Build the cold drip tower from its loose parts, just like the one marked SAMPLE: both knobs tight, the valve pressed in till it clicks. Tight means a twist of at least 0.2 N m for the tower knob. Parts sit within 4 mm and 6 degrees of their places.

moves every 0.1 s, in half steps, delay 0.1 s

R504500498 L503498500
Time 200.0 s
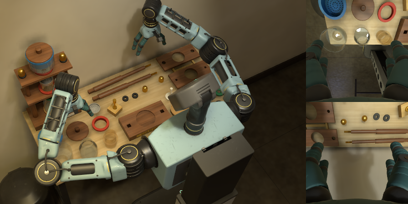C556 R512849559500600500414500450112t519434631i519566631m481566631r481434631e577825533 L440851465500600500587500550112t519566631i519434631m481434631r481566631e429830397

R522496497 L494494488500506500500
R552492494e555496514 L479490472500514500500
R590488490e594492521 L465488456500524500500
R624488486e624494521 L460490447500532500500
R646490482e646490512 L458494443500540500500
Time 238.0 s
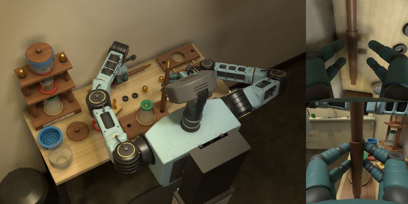C556 R531867512417500444444500583017t518483630i519517631m481517631r481483630e646849514 L477902554493599510552512416040t518527631i519471631m481471631r481527631e464841473

Lt500485499r500490500
Lr500488499
Lr500488498
hold
hold
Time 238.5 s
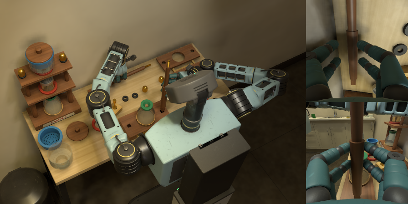C556 R531867512417500444444500583017t518483630i519517631m481517631r481483630e646849514 L477902554493599510552512416030t518507631i519460631m481460631r481509631e464841473

hold
R499504495501508498500e508502491 L499518497
R500510493503516499500m500462475e517502480 L501538498
R500516493503516499500e514506480 L502556497
R501518494e507514483 L502558497
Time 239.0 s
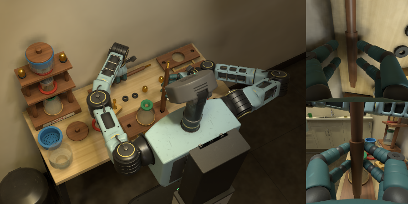C556 R531868512414501448448500586017t518483630i519517631m481517630r481483630e647849513 L476905554493599510552512416030t518507631i519460631m481460631r481506630e465842473

R499518497e500522488 L500544496
R499520497 L499526497500500500500
R499526497
R499530497e494530490 L499502497
R499530497e493532489
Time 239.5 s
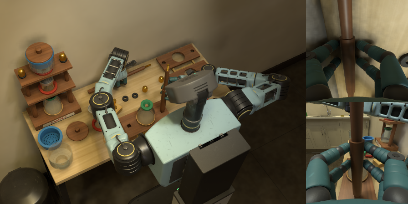C556 R531872512413501451451500587017t518483630i519517631m481517631r481483630e647852510 L477912554494599510552512416030t518506630i519460631m481460631r481506630e467845474

R499526497e494532487
R499522497e495526488 Lt501501501
R499518497e496522491 Lt501502501
hold
hold
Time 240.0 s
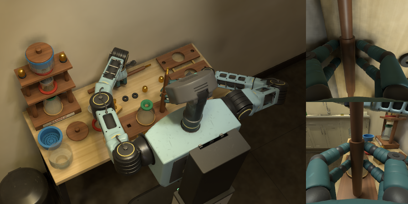C556 R531877512413501451451499587017t518483630i519517631m481517631r481483630e646858508 L477912554494599510552512416030t519506630i519460631m481460631r481506630e467845474

Lt501503501
Lt500503501
hold
Lt499503501
Lt499502501i500508500m500509500r500497498
Lt500497499i500513500m500513500
Lt500494498
Lt500492496m500510499
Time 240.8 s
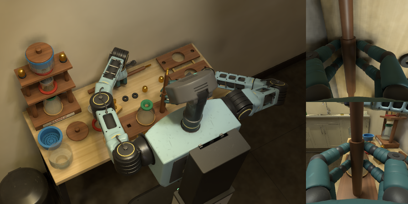C556 R531877512413501451451499587017t518483630i519517631m481517631r481483630e646859508 L477912554494599510552512416022t518506630i519467632m481467632r481505629e467845474

Lt500492496i500511499m500513499r500496498
Lt500492495i500513498m500515498r500494497
Lr500493496
Lr500491495
Lt501492496r500490494
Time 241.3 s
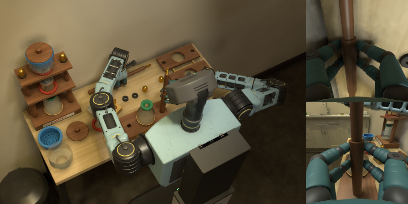C556 R531877512413501451451500587017t518483630i519517631m481517631r481483630e646859508 L477912554493599510552512415019t518504629i519469632m481469632r481505628e467845474

Rt501521490i500462474r500535479 Lr500488493
hold
hold
Rt500511496i500479490m500479490r500520492 L499476497
Rt499500500i500501500m500501500r500501500 L501452494501500498500
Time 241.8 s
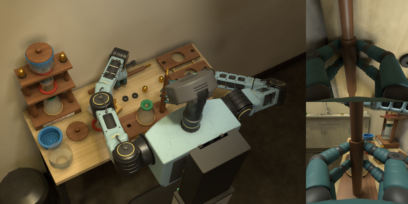C556 R531877512413501451451499587017t519483630i519517630m481517630r481483630e646859508 L477912554493599510552512415019t519504629i519468632m481469632r481504628e467845474

Rt500498500i500502500m500502500r500498500 L502424480509500489500
R503498499t500496500i500504500m500504500r500496500 L505406459515500479500
R517498507t500489500i500511500m500511500r500490500e507498492 L508396438522500466500e373482419
R535500520501500498500t500476501i500524500m500524500r500476500e513492486 L512392419527500458500e369490396
R546504541506500490500t500468501i500532500m500532500r500468500e514486487 L518394406530500453500e376498384
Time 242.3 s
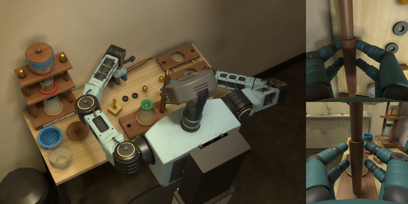C556 R532877513413501451451500587035t518474630i519525631m481525631r481475631e647858507 L478897549504598518553513417019t519504629i519468632m481469632r481504628e454842467

R547510562512500479500t500473501i500528500m500528500r500471500e508486498 L519398400530500453500
R540518581520500465500e499484513 L519410404531500451500
R534524596525500457500 L516420410530500448500
R528526607529500450500 L516428412531502446500
R526526610531500446500r500499500 L517430411532502445500
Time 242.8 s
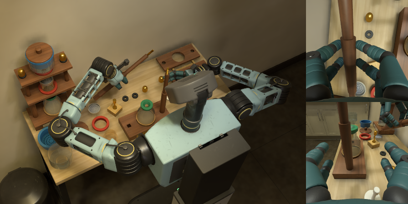C556 R540881526415521452451499587097t518443632i519556631m481556631r481444631e648855508 L482879531534586539558513420019t519504629i519468632m481469632r481504628e434843444

R525524612532502445500 L518432409532502445500
R525526612532502445500 L518436409531504444500
R525526612532502445500 L517446411531504444500
R523528611531502444500 L517456415531504444500
R522526613531502444500 L518468413531504444500
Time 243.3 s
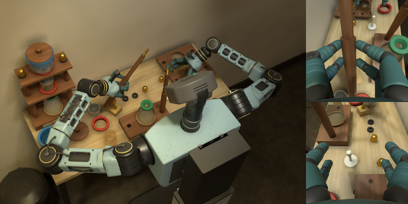C556 R545887548429558459450499586098t518443632i519557631m481556631r481443631e641855517 L487866515561558553560509421019t519504629i519468632m481469632r481504628e427847417

R522526610532502445500 L518478409531504444500
R522528610533502443500 L521494401531506444500
R521528607532502445500 L523508397531504446500
R518524596529502450500e430482545 L519518412527504453500
R517520582525500457500e438478538 L515524430522502462500e526510439
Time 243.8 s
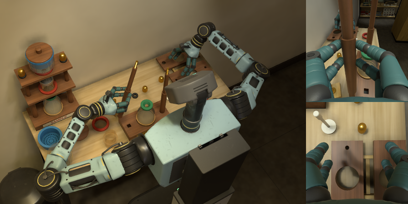C556 R550893568453584472450500587098t518443632i519557631m481556631r481443631e627855527 L491863498578524558559503420019t519504629i519468632m481469632r481504628e429845392

R516518572525500461500 L512524447516502468500e532542454
R516520576525500461500 L507522460512502475500e531552463
R517524586528500456500 Le522538474
R518526592530500453500 L500506484504500493500
R517524591530500453500
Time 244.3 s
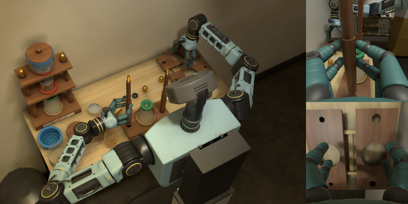C556 R554899586480597488450501587098t518443632i519557631m481556631r481443631e615852533 L493867488581500559559500419019t519504629i519468632m481469632r481504628e434849382

R514518571524500463500
R509508544
R505502519510500487500
hold
R502500501 L501498498
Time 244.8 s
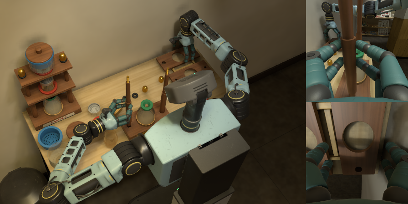C556 R556901597499600499450500587098t518443632i519557631m481556631r481443631e603849537 L493867487581500559559500419019t519504629i519468632m481469632r481504628e435850381

hold
hold
R501510498 L503502499502498501500
R502526501500498500500 L504504498501494503500
R502542501 L506508497502490504500e509506489
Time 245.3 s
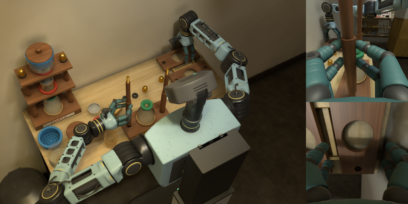C556 R556902598500600500450500587098t518443632i519557631m481556631r481443631e603849537 L493867487581500559559500419019t519504629i519468632m481469632r481504628e435850381

R502550501 L506510497502488504500e511508485
R501542498 L505512499502490504500e514516485
L505514499e512520488
L504516498e513524494
L502518497500498500500e514526496
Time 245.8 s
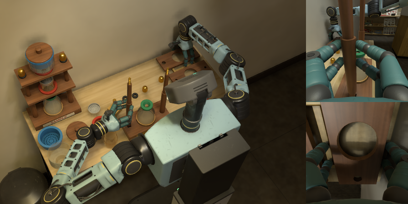C556 R556910598501600500450500586098t518443632i519557631m481556631r481443631e601852536 L494869488577501564564502423019t519504629i519468632m481469632r481504628e437851379

L501522498e514528496
L499532497e515530497
R500500500 L498538499e517534498
L498536499e517532498
L498532499e517530498
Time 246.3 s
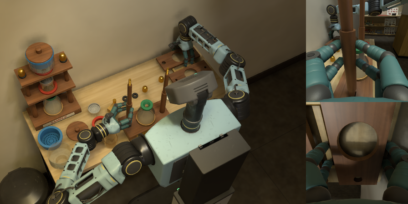C556 R556910598500600500450500586098t518443632i519557631m481556631r481443631e601852536 L494874487577500564564503423019t520503628i519468632m481469632r481504627e439857378

L501526498e515526497
L501520498e513518498
Le507512500
hold
L498506499
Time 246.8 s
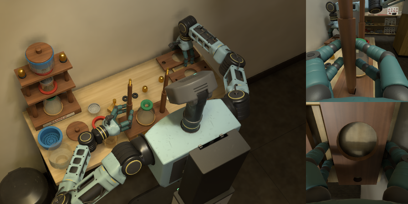C556 R556910598500600500450500586098t518443632i519557631m481556631r481443631e601852536 L494877487577500564564503423019t520503628i519468632m481468632r481503627e442861378

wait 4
R500500500
hold
hold
R500498500
hold
hold
hold
L499494497
L499486497e499494497
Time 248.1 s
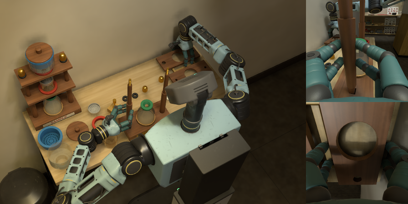C556 R556910598500600500450500586098t518443632i519557631m481556631r481443631e601852536 L494877487577500564564503423019t520503628i519468632m481469632r481503627e442862378

L501484498e501496498
L501486498
hold
hold
hold
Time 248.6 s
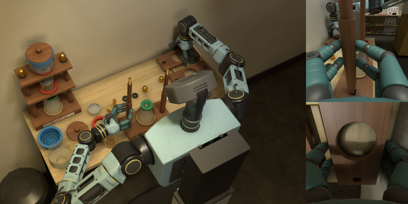C556 R556910598501600500450500586098t518443632i519557631m481556631r481443631e601852536 L494875487576501564564502424019t520503628i519468632m481468632r481503627e442861377

hold
hold
hold
L504500498
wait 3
L499500497500506500500
L497502498498512499500e499516513
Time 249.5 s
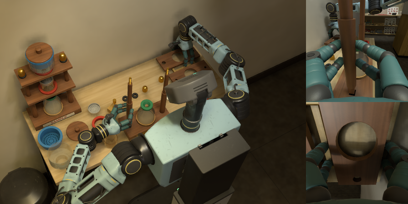C556 R556910598501600500450500586098t518443632i519557631m481556631r481443631e601852536 L494875487577501564564502423019t520503628i519468632m481468632r481503627e443861377

L497506498
L498512499e512526507
L501516498e514524504
L501520498e512520503
L501526498e510518503
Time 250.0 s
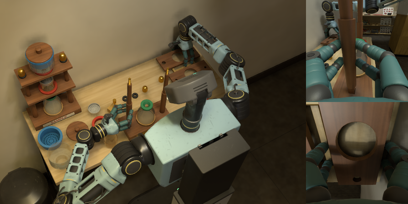C556 R556910598501600500450500586098t518443632i519557631m481556631r481443631e601852536 L494877487580501560560501420019t520503628i519468632m481468632r481503627e444864379

L501530498e510518503
L501532498e510516503
L501528498e510514503
L502522497e507510504
L501518498e505508503
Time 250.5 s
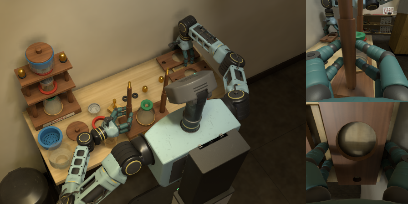C556 R556910598501600500450500586098t518443632i519557631m481556631r481443631e601852536 L494883487580501560560501420019t520503628i519468632m481468632r481503627e446868379

Le502506504
hold
hold
L499502497500500500500t499501500i500510498m500511498r500500501
Lt499500500i500503499m500504499r500500501
Lt500501500i500499500m500499500r500501500
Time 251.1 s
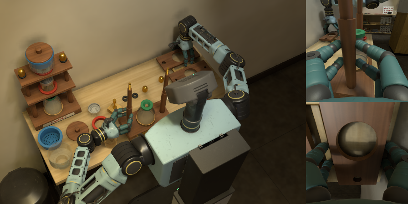C556 R556910598501600500450500586098t518443632i519557631m481556631r481443631e601852536 L494884487580501560560502420020t520504629i519468632m481469632r481504628e446869379

Lt500501500i500496500m500496500r500502499
Lt500504500i500494500m500494500r500504499
Lt500526501i500484499m500484499r500525502
Lt500533502i500480499m500480499r500532503
Lt500527501i500487499m500488499r500528502
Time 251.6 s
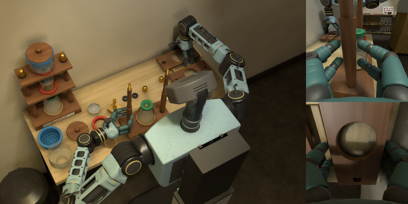C556 R556910598501600500450500586098t518443632i519557631m481556631r481443631e601852536 L494885487580501560560501420029t519508629i519464632m481464632r481508628e447869379

Li500497499m500498499
Lt499505500i500505500m500506500r500508500
Li500508500m500509500
Li500508500
hold
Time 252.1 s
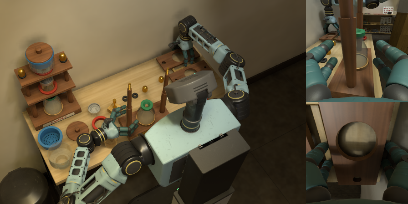C556 R556910598501600500450500586098t518443632i519557631m481556631r481443631e601852536 L494884487580501560560501420072t519540631i519452631m481453631r481540631e446869379

hold
L499500497
L486498487e506498490
L470498476e512496479
L457498463e514490471
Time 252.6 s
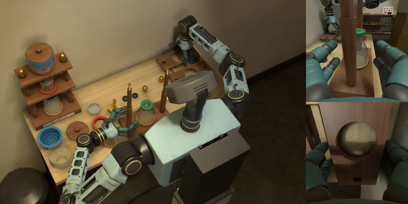C556 R556910598501600500450500586098t518443632i519557631m481556631r481443631e601852536 L493884487580501560560501420066t518540631i519458631m481459631r481541631e447868379

L453498461e517492471
L464500470
hold
L492500490
hold
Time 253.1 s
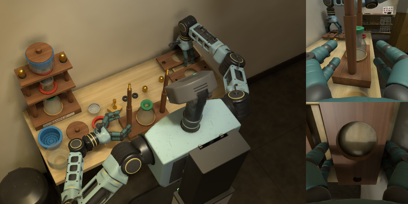C556 R556910598500600500450500586098t518443632i519557631m481556631r481443631e601852536 L486884481580501560560501420066t518540631i519458631m481459631r481541631e449867374

hold
hold
Rt500505500i500495500m500495500r500506500
Rt500510500r500510500
Rr500505500
Rt500503500i500495500m500495500r500504500
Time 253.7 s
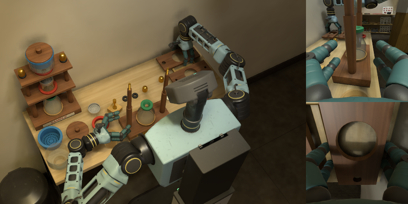C556 R556910598500600500450500586090t518448632i519554631m481553631r481447631e601852536 L486884481580501560560501420066t518540631i519458631m481459631r481541631e450867373

Rt500504500i500489501m500489501r500509501
Rt500518500i500468499m500468499r500530498
Rt500532497i500451492m500451492r500549491
Rt500534496i500449490m500449490r500552489
Rt500531497i500452492m500452492r500548491
Rt500527498i500456494m500456494r500543493
Rt500525499i500460496m500460496r500539495
Rt500523499i500462496m500462496r500537495
R501494498t500522499i500464497m500464497r500535496
R501476498t500521500i500465498m500465498r500534497
R499450497t500520500i500466498m500466498r500533497
